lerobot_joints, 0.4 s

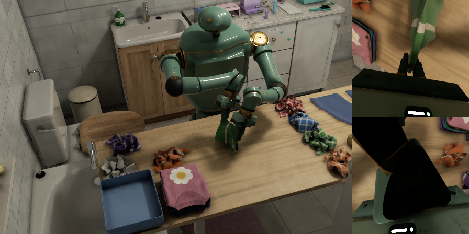R joints 111 16 -97 116 129 -132 134, 446 -82 129, 28 -33 -90, 16 -91 38, 4. L joints 75 1 -50 81 94 -117 -70, 567 -63 113, 15 -37 -92, -15 91 -39, 13. Torso joints 236. Base. Camera 1736 -585 1243, -77 16 -62, 26 96 -7
{"right_j1.pos": 110.5, "right_j2.pos": 15.9, "right_j3.pos": -97.0, "right_j4.pos": 115.9, "right_j5.pos": 129.5, "right_j6.pos": -131.8, "right_j7.pos": 134.1, "right_grip.pos": 4, "left_j1.pos": 74.6, "left_j2.pos": 1.4, "left_j3.pos": -50.2, "left_j4.pos": 81.0, "left_j5.pos": 94.2, "left_j6.pos": -117.5, "left_j7.pos": -69.8, "left_grip.pos": 12, "t1.pos": 235.8, "forward.pos": 0.0, "left.pos": 0.0, "turn_left.pos": 0.0}

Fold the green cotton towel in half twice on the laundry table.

{"right_j1.pos": 110.1, "right_j2.pos": 12.9, "right_j3.pos": -100.5, "right_j4.pos": 113.2, "right_j5.pos": 130.6, "right_j6.pos": -133.9, "right_j7.pos": 130.7, "right_grip.pos": 4, "left_j1.pos": 69.6, "left_j2.pos": 3.2, "left_j3.pos": -47.8, "left_j4.pos": 84.5, "left_j5.pos": 89.3, "left_j6.pos": -111.8, "left_j7.pos": -69.4, "left_grip.pos": 9, "t1.pos": 235.3, "forward.pos": 0.0, "left.pos": 0.0, "turn_left.pos": 0.0}
